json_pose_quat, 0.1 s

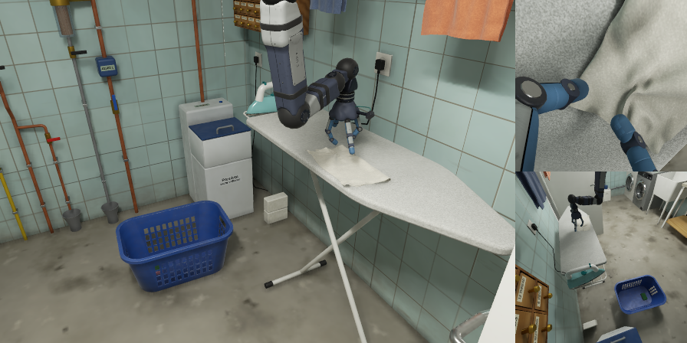R 327 35 927, 5 1 -100, -83 56 -4, 34, tips 0 -26 147, 114 0 130, 0 24 147, -113 0 131. Base. Camera -662 -754 1466, 54 70 -47, 79 -62 -2
{"arm": {"position": [0.327, 0.035, 0.927], "rotation": [0.023, -0.467, 0.884, -0.008], "gripper": 0.034, "thumb": [0.000, -0.026, 0.147], "index": [0.114, 0.000, 0.130], "middle": [0.000, 0.024, 0.147], "ring": [-0.113, 0.000, 0.131]}, "base": [0.000, 0.000, 0.000]}

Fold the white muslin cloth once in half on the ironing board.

{"arm": {"position": [0.312, 0.039, 0.928], "rotation": [0.025, -0.494, 0.869, -0.011], "gripper": 0.043, "thumb": [0.000, -0.029, 0.147], "index": [0.115, 0.000, 0.129], "middle": [0.000, 0.029, 0.147], "ring": [-0.114, 0.000, 0.129]}}
